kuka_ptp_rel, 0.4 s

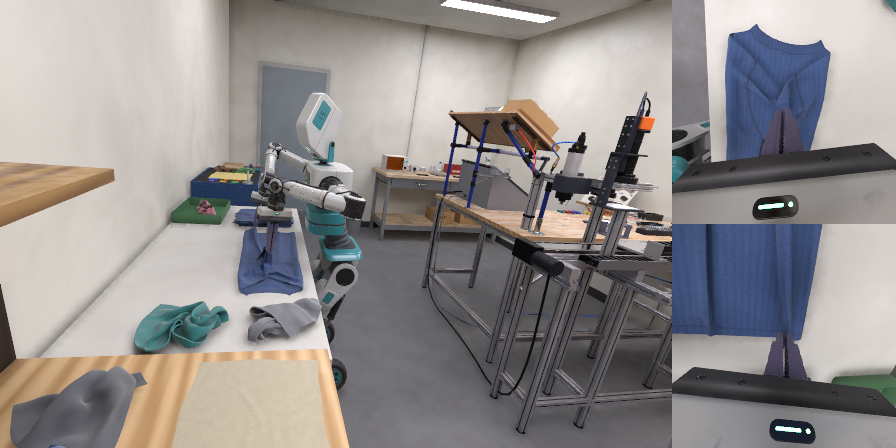R joints 113 28 -118 124 -97 66 6, 401 -99 885, 25 0 -97, 97 -1 25, 4. L joints 79 97 -69 128 93 -92 -41, 323 418 946, 10 2 -99, 95 31 10, 4. Torso joints 330. Base. Camera 330 1712 1455, -19 -94 -29, -98 18 9

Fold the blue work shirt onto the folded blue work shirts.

R: PTP_REL {A1 -0.16, A2 0.20, A3 2.17, A4 -8.11, A5 7.65, A6 1.59, A7 -10.33}
R: GRIP(2.6)
L: PTP_REL {A1 2.18, A2 -13.58, A3 4.55, A4 -13.83, A5 -1.27, A6 -8.51, A7 -10.10}
L: GRIP(2.4)
